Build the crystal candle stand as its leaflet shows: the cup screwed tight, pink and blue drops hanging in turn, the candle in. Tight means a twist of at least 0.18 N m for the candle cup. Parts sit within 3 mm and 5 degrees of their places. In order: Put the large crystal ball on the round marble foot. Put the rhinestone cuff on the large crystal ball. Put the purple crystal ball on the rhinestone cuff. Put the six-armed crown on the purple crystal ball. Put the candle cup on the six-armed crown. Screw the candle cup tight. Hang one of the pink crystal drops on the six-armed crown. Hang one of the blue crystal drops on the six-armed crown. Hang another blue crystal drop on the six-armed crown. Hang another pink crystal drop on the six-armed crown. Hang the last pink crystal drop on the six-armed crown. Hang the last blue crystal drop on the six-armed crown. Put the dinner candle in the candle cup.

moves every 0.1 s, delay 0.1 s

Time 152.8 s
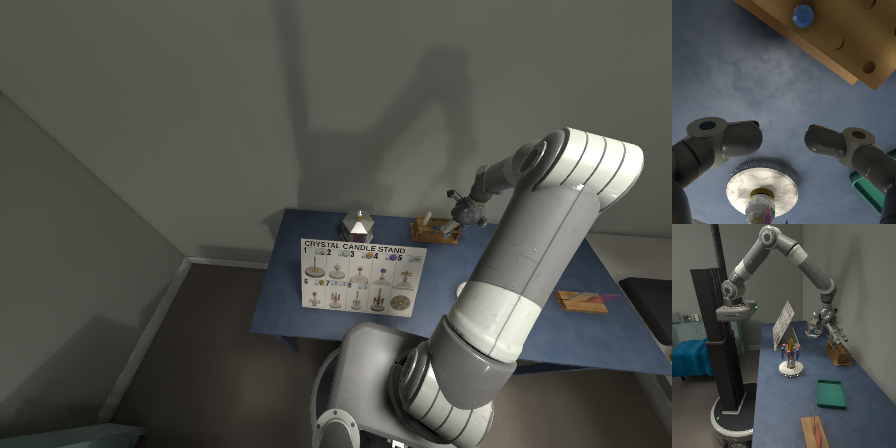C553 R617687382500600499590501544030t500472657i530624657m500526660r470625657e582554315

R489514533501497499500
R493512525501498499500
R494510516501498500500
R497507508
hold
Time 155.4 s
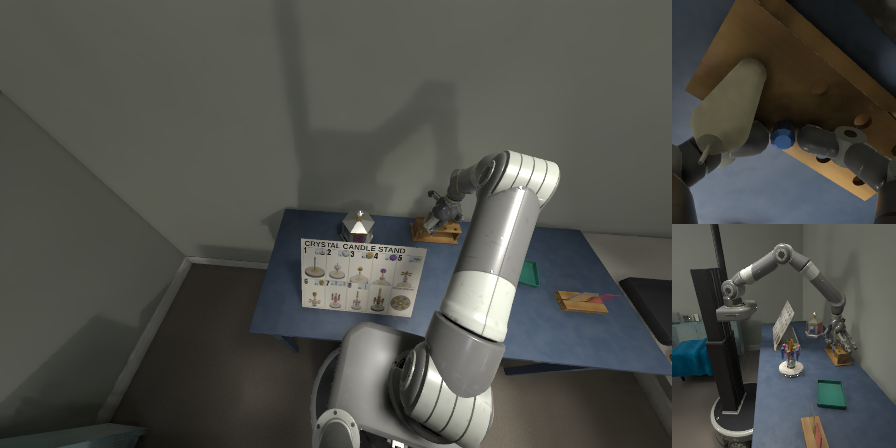C553 R612706400500600500587500549019t500477658i530624657m500519660r470625657e583573329

Rt500501499m500496498
Rt500507496i500495504m500487493r500496503
Rt500513492i500493506m500478486r500493506
Rt500515491i500492506m500476485r500493506
Rt500516491i500492506m500476485r500492506
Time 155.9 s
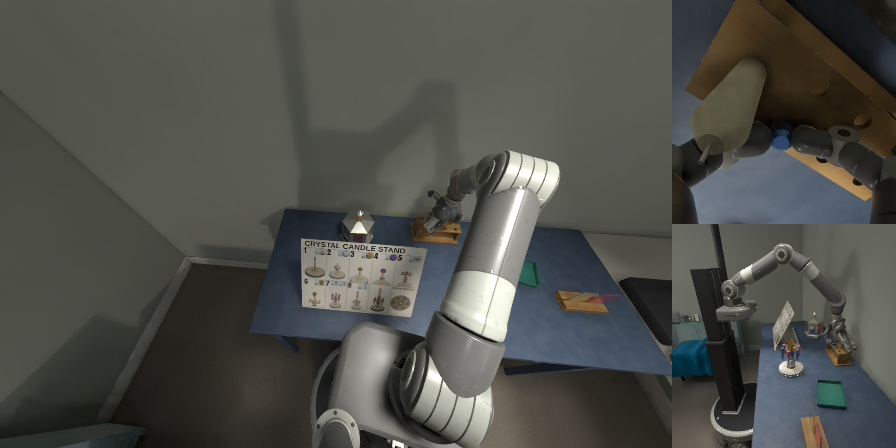C553 R612706400500600500587500549013t500479657i530620661m500515659r470620661e583573329

R500499499t500516492i500492506r500492506
R499498499i500492505r500492506
Ri500492505m500475485r500492506
R499498500i500492505r500492505
R499495500i500492505r500492505
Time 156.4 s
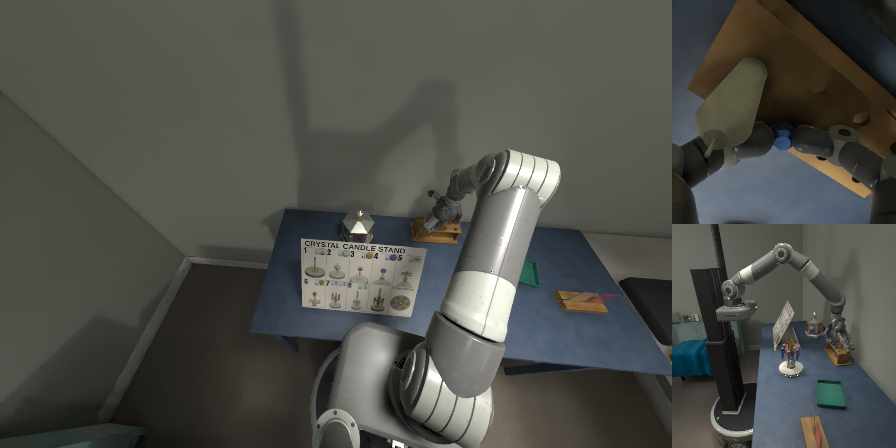C553 R612705399501600500587499549012t500480657i530608669m500516659r470614666e583572329

R499488499i500492505r500492505
R499480499i500492504r500492505
R500471500i500494503r500492505
R501465499
R501464496499499500500i500497501r500495502e499480486
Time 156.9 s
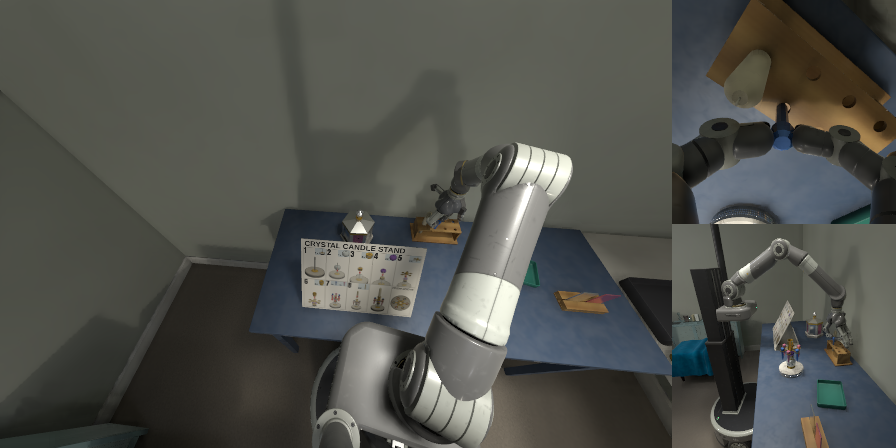C553 R612694399500600500587500549012t500480657i530597675m500516659r470602673e581567326

R502465490499497500500e500478483
R505469474500494501500
R506473459500491501500t500515492r500496501
R508479450499488500500
R509485448499487500500
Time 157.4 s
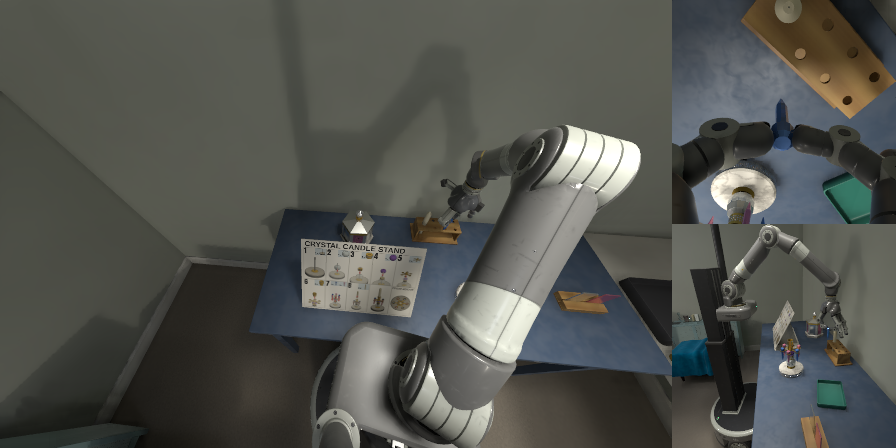C553 R614677386501600500581499558012t500480657i530594676m500516659r470596675e581552314

R510489449499486501500
R511489449499485501500
R511490448499485500500
R510491446499485500500
R510494445499486501500
